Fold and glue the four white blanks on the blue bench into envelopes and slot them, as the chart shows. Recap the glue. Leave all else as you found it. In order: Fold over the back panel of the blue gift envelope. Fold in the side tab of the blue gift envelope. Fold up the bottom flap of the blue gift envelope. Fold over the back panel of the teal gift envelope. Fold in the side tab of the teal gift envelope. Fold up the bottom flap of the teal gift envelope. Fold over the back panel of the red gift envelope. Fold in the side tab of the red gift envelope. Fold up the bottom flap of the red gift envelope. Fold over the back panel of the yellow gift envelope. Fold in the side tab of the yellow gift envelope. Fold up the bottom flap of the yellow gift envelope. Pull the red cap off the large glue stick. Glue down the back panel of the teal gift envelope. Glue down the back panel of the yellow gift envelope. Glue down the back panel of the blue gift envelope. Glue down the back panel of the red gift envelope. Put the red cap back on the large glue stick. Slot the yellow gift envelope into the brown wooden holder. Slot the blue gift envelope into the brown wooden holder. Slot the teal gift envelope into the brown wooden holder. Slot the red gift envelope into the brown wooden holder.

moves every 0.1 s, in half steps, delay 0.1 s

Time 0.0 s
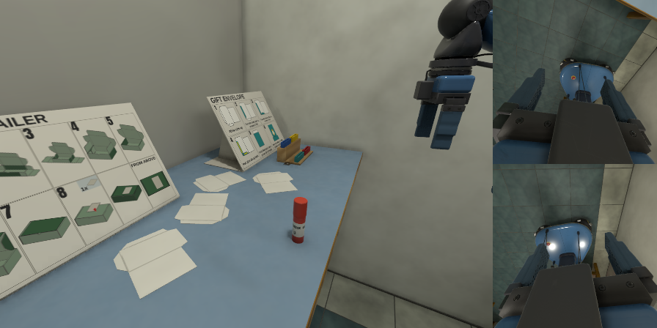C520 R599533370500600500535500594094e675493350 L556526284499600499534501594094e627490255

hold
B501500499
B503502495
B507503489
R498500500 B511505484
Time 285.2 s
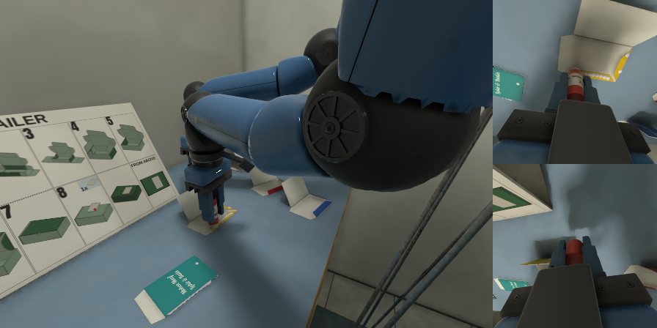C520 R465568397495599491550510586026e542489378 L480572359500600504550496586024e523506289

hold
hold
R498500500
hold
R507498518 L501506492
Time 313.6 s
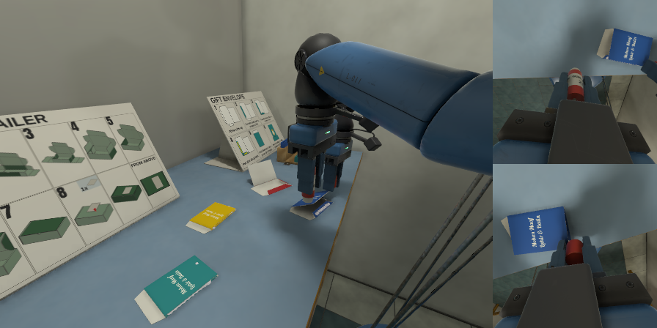C520 R558571391498600497567503574026e634508365 L531552352501600503566497575024e557507276

hold
hold
hold
R503510496504500499500
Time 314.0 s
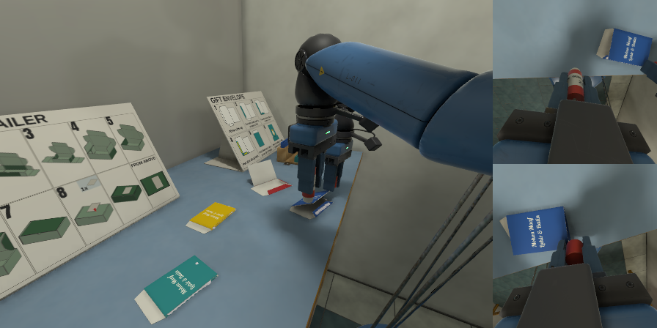C520 R558571391498600497567503574026e634508365 L531552352501600503566497575024e557507276

R505522495505500495500
R505528497503500496500
R500528498
R500522498
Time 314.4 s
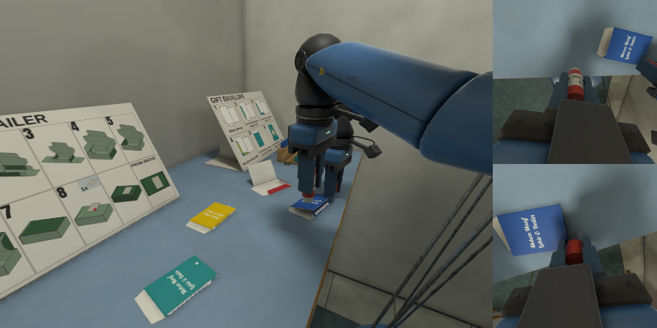C520 R558576390500600500567500574026e634508365 L531552352501600503566497575024e557507276

R498516500
R500512500
hold
L498500500
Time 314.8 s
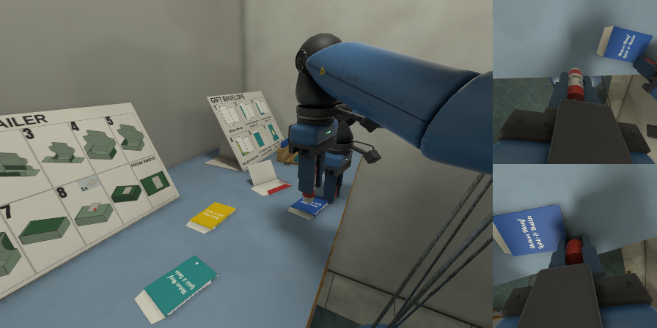C520 R558578390500600499567501574026e634508365 L531552352501600503566497575024e557507276

hold
hold
hold
hold
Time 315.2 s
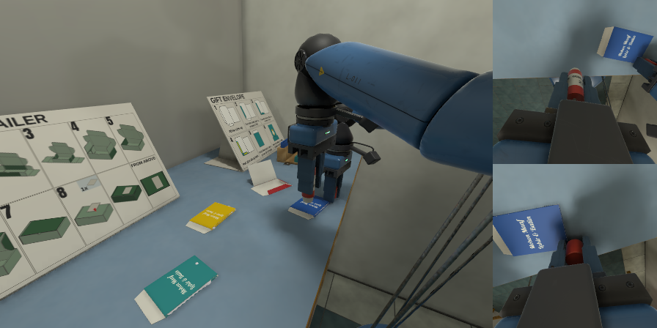C520 R558579390500600500567500574026e634508365 L531552352501600503566497575024e557507276

hold
R500502500
hold
R500502500
R500504500
hold
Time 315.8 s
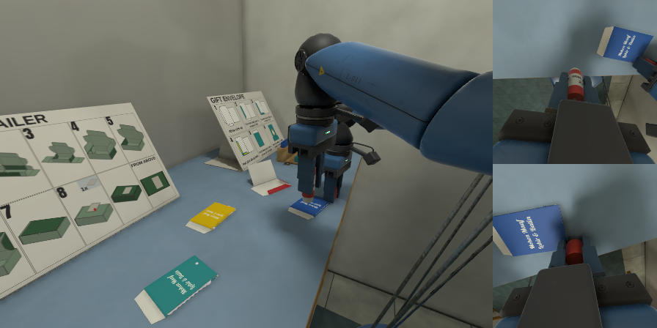C520 R558579390500600500567500574026e634508365 L531552352501600503566497575024e557507276

R500504500
hold
R502504500
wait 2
R502502500
hold
R500500500
hold
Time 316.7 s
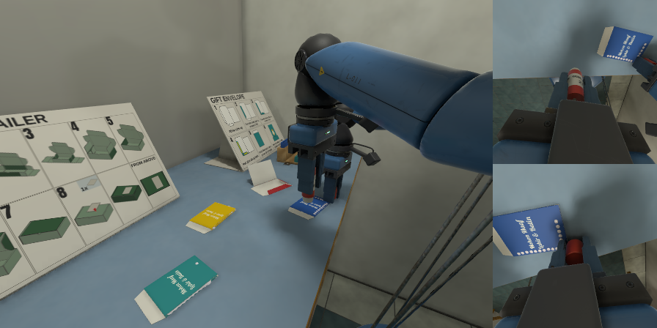C520 R558579390500600500567500574026e634508365 L531552352501600503566497575024e557507276

hold
hold
R500498500
hold
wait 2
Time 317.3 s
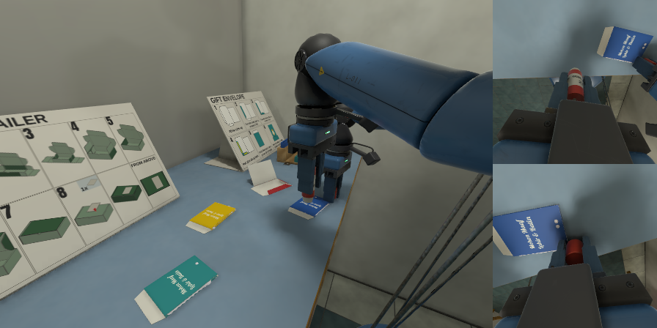C520 R558579390500600500567500574026e634508365 L531552352501600503566497575024e557507276

hold
R500494500
R500486500
R502476500
R502470500
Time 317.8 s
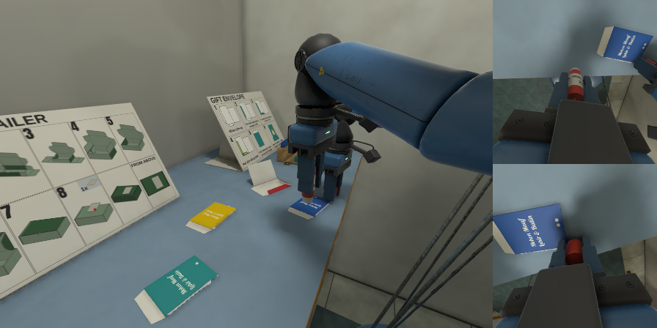C520 R558576390500600500567500574026e634508365 L531552352501600503566497575024e557507276

R500478500
hold
hold
hold
R494470511 L494504544500504500500
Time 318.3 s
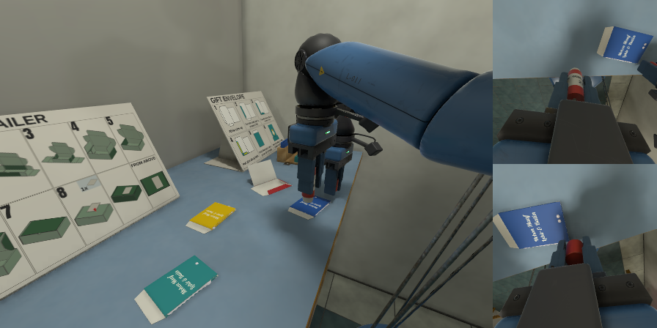C520 R558573390500600500567500574026e634508365 L531552352501600503566497575024e557507276

R485444528500502502500 L487510587500510500500
R471456556498506502500 L485512603500512500500
R460482582498508502500 L486514605500510500500
R458492592498508502500 L485514603502510500500
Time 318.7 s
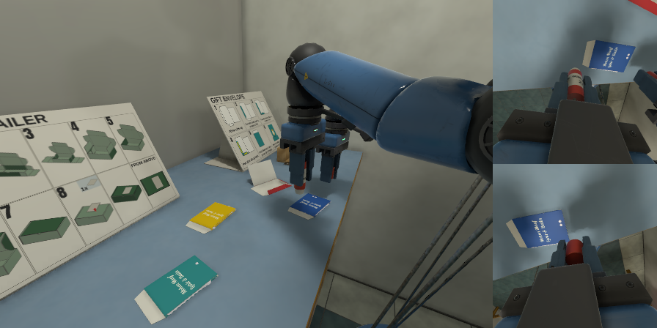C520 R554565399499600499569502572026e626509368 L529554370501600502571497570024e551508296

R458492590498508502500 L483512601502510500500
R457490587500508502500 L484512597502510500500
R457492589499508504500 L484512597502510500500
R457492589497508504500 L484514597502510500500
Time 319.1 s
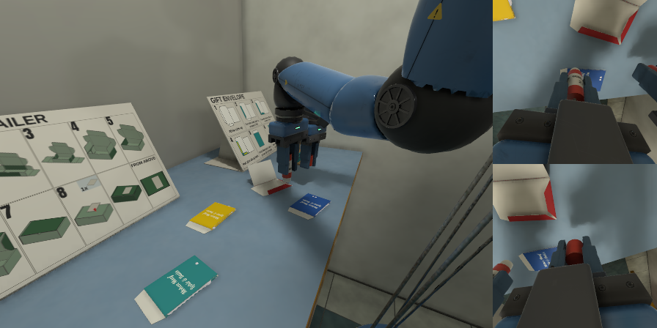C520 R544563419497600497573504568026e611507378 L525557392502600502576497564024e545504316

R455490589497508504500 L484514593500510500500
R455492589499508504500 L491508557
R455492589499510504500 L497500518502502500500
R453490589499510504500 L500498498
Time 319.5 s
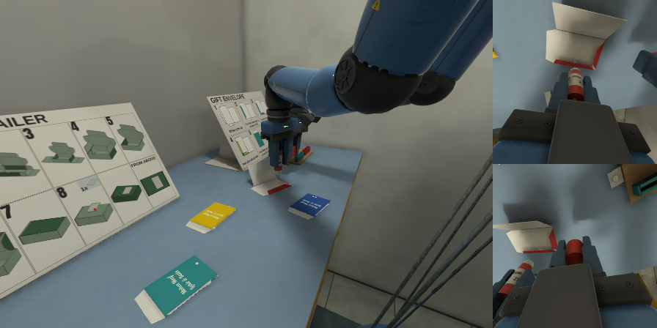C520 R535562439494600494577508563026e598500392 L523560408502600502580498560024e542499328

R454488583499508504500
R470492549
R491498517
hold
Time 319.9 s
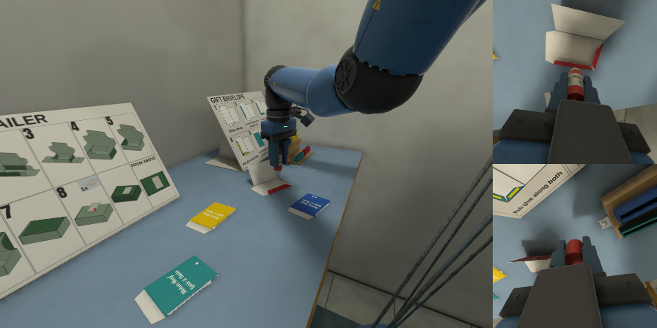C520 R527561453492599494580510559026e590494402 L523560407502600503580497560024e542499328

hold
R500498498
hold
R502500498
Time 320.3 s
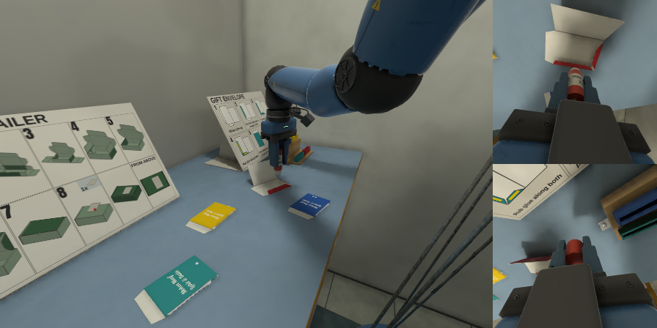C520 R527561453492599494580510559026e590494402 L523560407502600503580497560024e542499328

R507500497
R507500497
hold
hold
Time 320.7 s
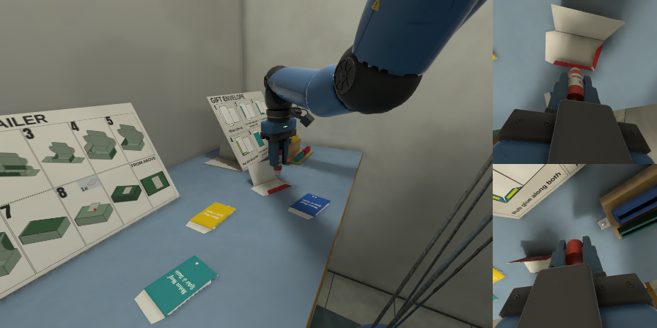C520 R528561453492599494580510559026e591494401 L523560407502600503580497560024e542499328

hold
hold
L509520526502500502500
L517538552503500507500
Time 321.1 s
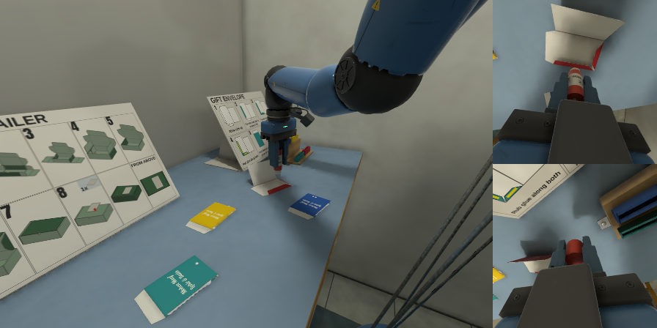C520 R528561453492600494580510559026e591494401 L523560408501600503580497560024e542499328

L521542561502500509500
L522542557502500509500
L514538535
L506532513
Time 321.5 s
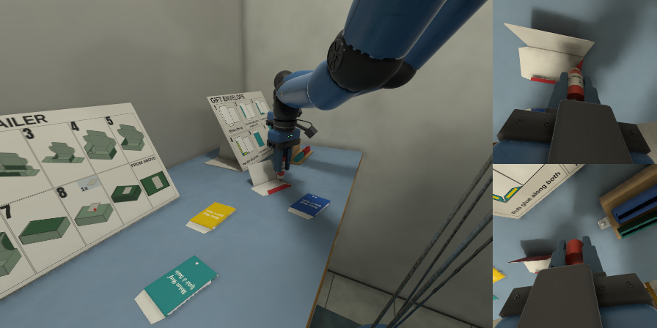C520 R528561453492599494580510559026e591494401 L528571421496600504580501560024e543491342

L502520500
L503510494
L509510485
L514510478
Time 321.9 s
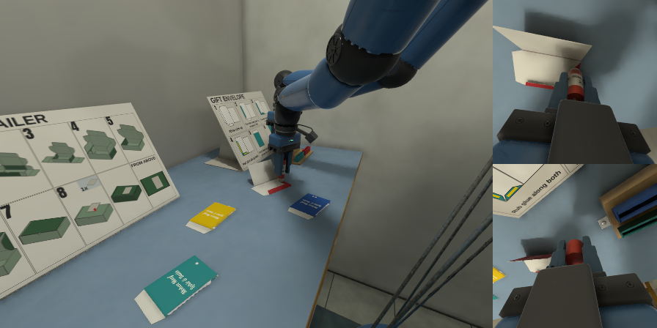C520 R528561453492600494580510559026e591494401 L528572420495600505580500560024e544491341

L515510474
L517510475
L517510475
L513510476
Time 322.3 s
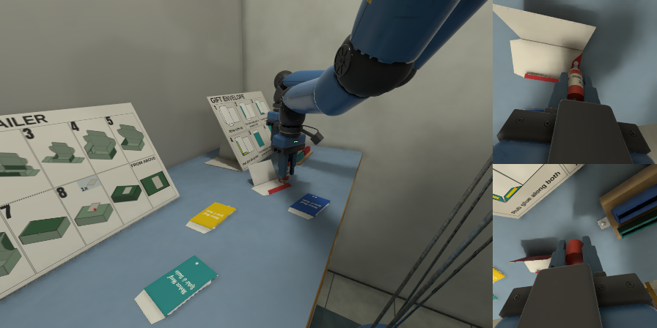C520 R528561453492599494580510559026e591494401 L531572416495600505580501560024e546495336

L510512481
L507510487
L504494489
L502480488
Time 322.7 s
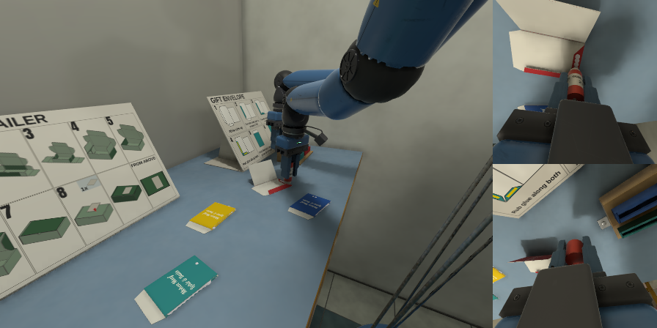C520 R528561453492600494580510559026e591494401 L533572414496600505580501560024e546497333

L495478483497500493500
L491490474496502487500
L494502480
L500508492
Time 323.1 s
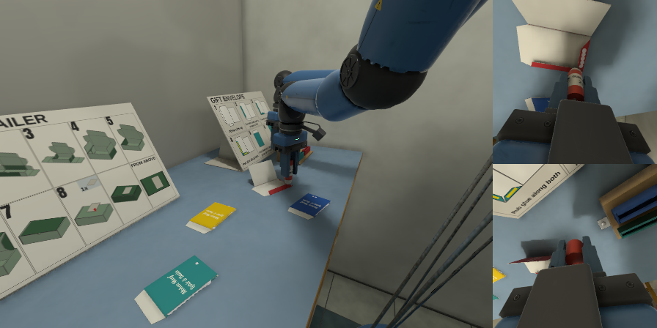C520 R528561453492599494580510559026e591494401 L532569410501600503580497559024e545498331

L500506498
hold
hold
hold
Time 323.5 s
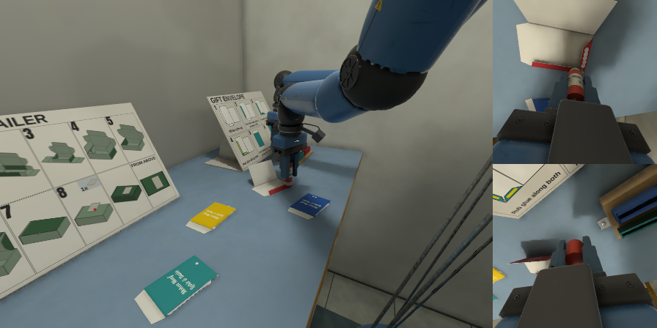C520 R528561453492599494580510559026e591494401 L532570410501600503580497559024e545498330

L500504498
L503510496
L503514496
L500516498
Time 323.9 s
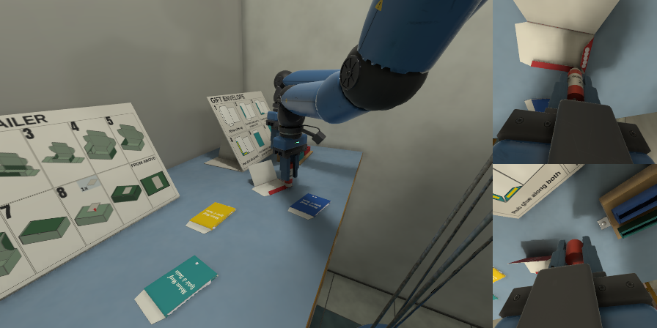C520 R528561453492600494580510559026e591494401 L532572409501600503580497559024e545498330

L497510495
R500502500 L491510492
R493512493 L484510487
R489524484 L479510482
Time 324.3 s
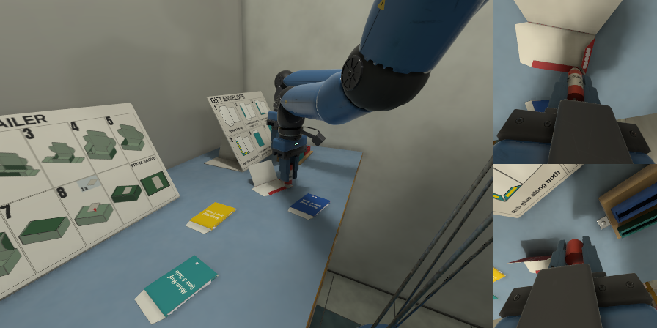C520 R528562452492599494580510559026e591494401 L531572409501600504581497559024e545499329

R488526479500502498500 L477510479
R488522479500502500500 L477512479
R485516481 L477512479
R483510483 L480512478
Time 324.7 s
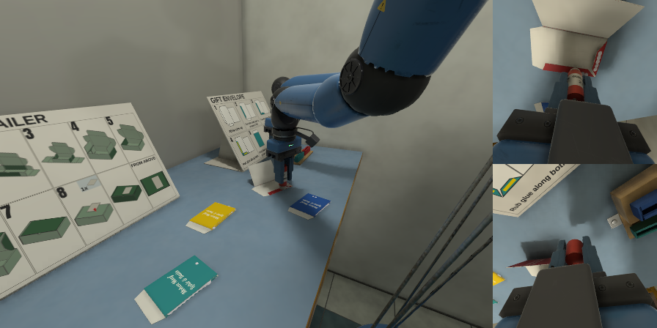C520 R525567448492600494580510559026e590495399 L526572406502600504581496559024e543500327

R483506484 L477512479
R483504483 L475512479
R483504483 L475512479
R485504483 L478512477
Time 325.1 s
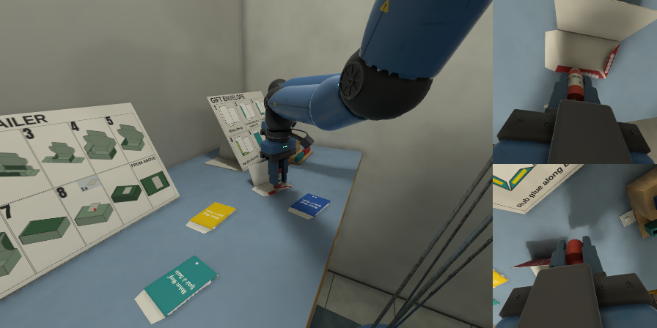C520 R522568444492600494580510559026e588494398 L521572402502600504581496559024e542501324

R485504483 L478512477
R485506485 L480512478
R489504492 L487512483
hold
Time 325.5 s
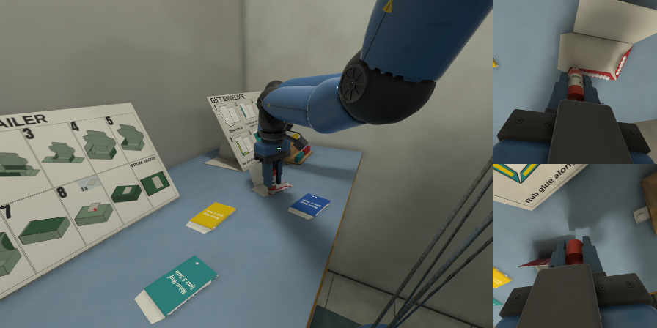C520 R519568441492600494580510559026e587494397 L518572400501600504581496559024e542501322

hold
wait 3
R498502502
hold
R498500502
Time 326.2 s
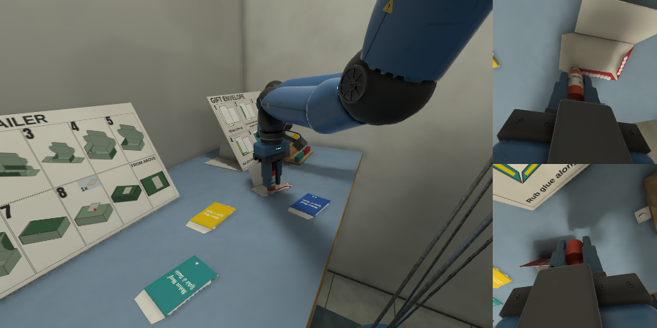C520 R519569441492599494580510559026e586494397 L517572399501600504581497559024e541502322

hold
hold
R512494478
R526486458
R534486451
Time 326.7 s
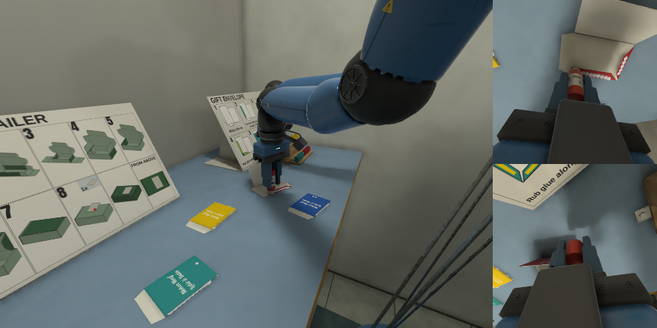C520 R519568439492599494580510559026e588495396 L517572399501600504581497559024e541502322

R533488453
R535492454
R535496456
R530500461
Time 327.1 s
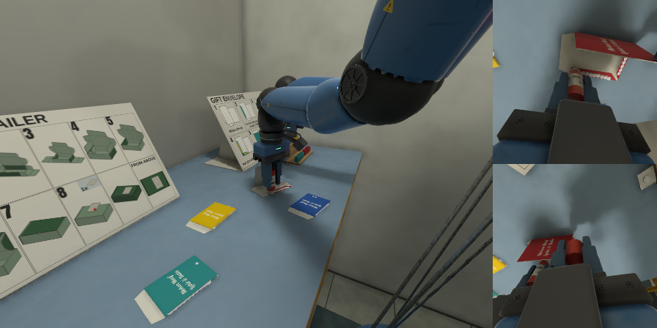C520 R528565427492599495580510559026e600503385 L517572399501600504581497559024e541502322

R522502470 L501508494
R512504480 L500490490
R506504489 L501464484
R503504493 L501430486
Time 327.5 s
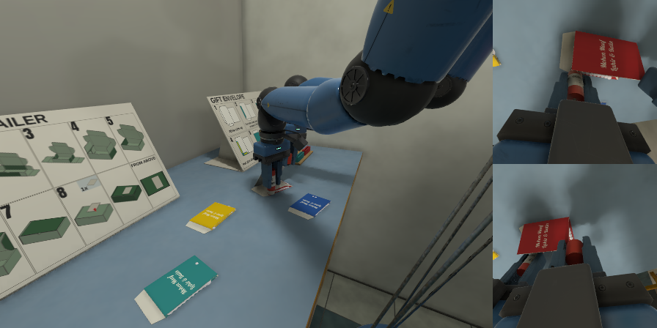C520 R532565422492600494580510559026e605505381 L517571398501600503580497559024e542503320

R503506493 L497412481
R508512489503498496500 L482422468498498500500
R513516484503500494500 L460446456
R511520484505500493500 L437476447
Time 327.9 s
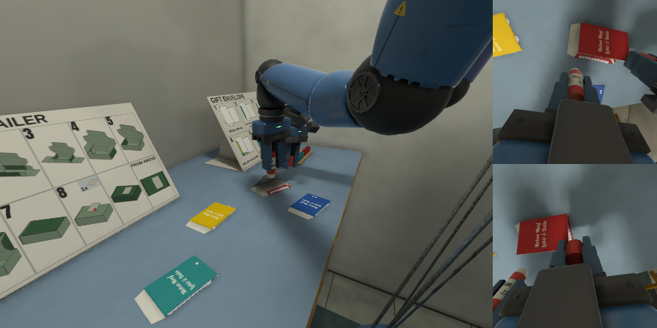C520 R533567420493600495580509559026e605505381 L516555393501600503580497560024e542504317

R509520485505500493500 L425496443
R506514491503500494500 L450502464
L484502487
hold
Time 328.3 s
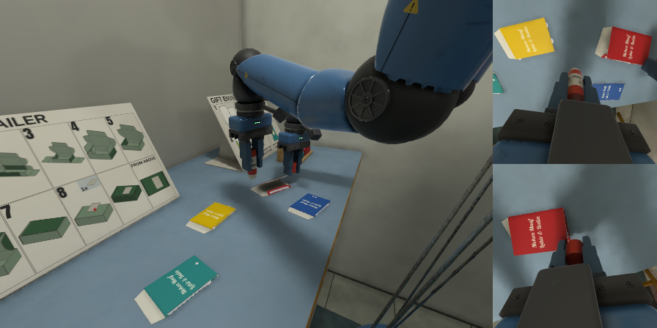C520 R535571417498600498580503559026e606506379 L502553383502600503580497560024e540505312

hold
hold
hold
R500500498
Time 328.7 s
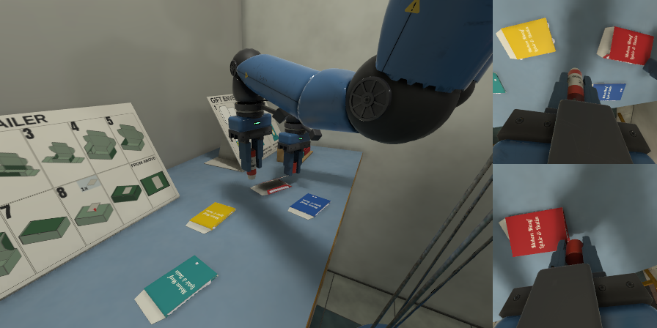C520 R535571417498600498580503559026e606506379 L503553383501600502580497560024e540505312

R501500496
hold
hold
hold
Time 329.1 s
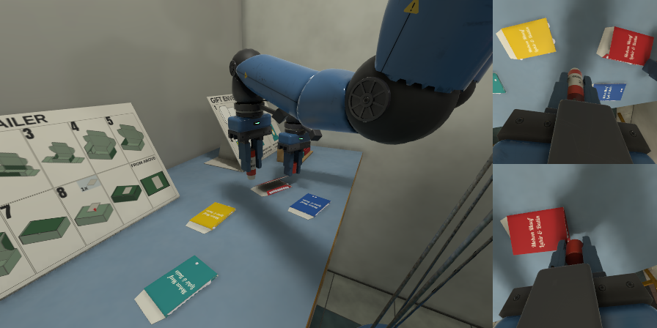C520 R535571417498600498580503559026e607506379 L503553383501600503580497560024e540505312

R503510496502500498500
R505522495505500495500
R503528494
R498528498
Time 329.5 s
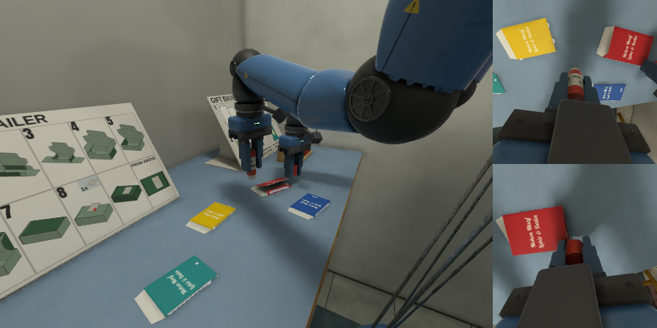C520 R536573416500600499580500559026e606506378 L503553383501600502580497560024e540505312

R500524498
R500518498
R502510498
R500506498
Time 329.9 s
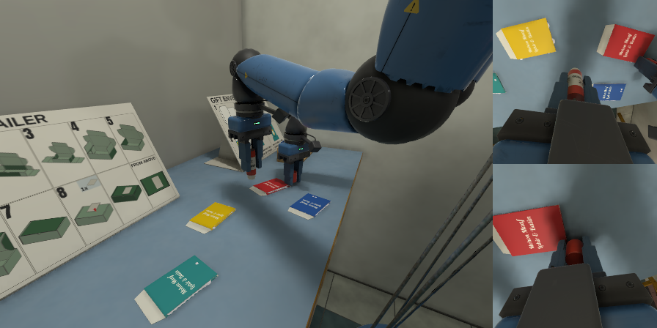C520 R536578416500600500580500559026e606505378 L503553383501600503580497560024e540505312

R500506500
hold
R500502500
hold
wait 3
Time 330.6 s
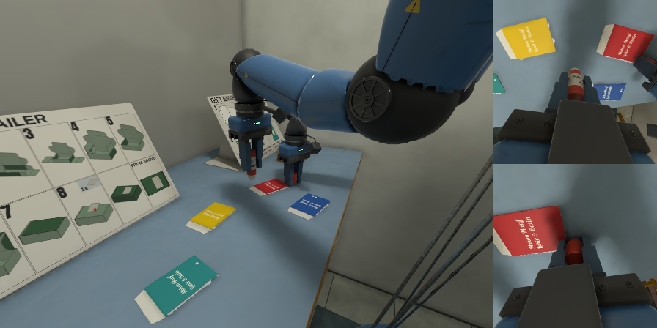C520 R536579415500600500580500559026e606505378 L503553383501600503580497560024e540505312

R500496500
R500488500
R500474500
R500466500
R500476500
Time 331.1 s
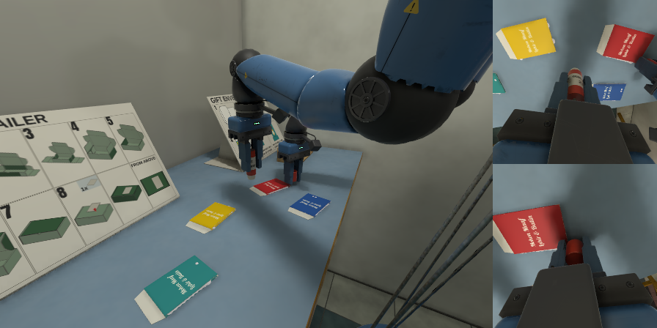C520 R536576415500600500580500559026e606506378 L503553383502600502580497560024e540505312

hold
hold
hold
hold
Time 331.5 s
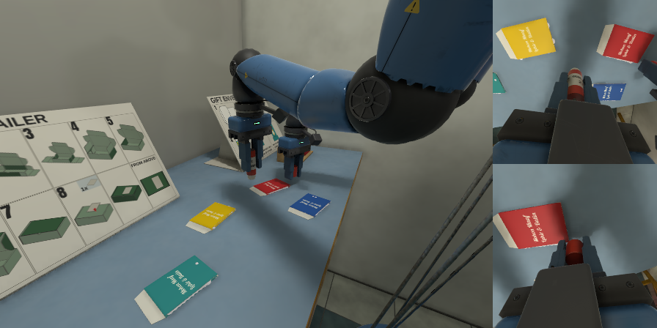C520 R536573415500600500580500559026e606506378 L503553383501600503580497560024e540505312

R499468496495500505500 L514500501516498481500
R498442489489498514500 L526502503532496461500
R499454484479496526500 L530502502537494454500
R498478477471494537500 L530500502537494456500
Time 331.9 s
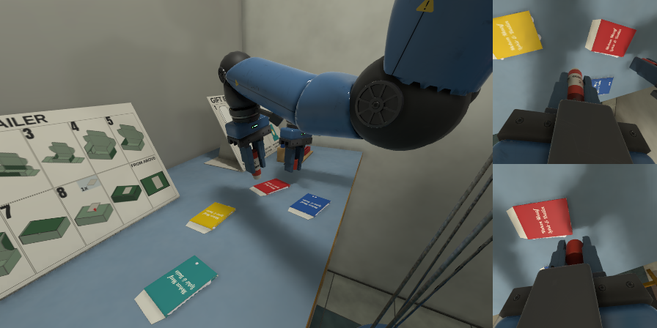C520 R535565413489599491579514560026e611507377 L507553383524595521574468559024e540506307

R494484477465494542500 L528498505537494456500
R492484476463494544500 L528496505537494456500
R492484476463494544500 L528496505537494456500
R494482477464494542500 L526498503539492456500
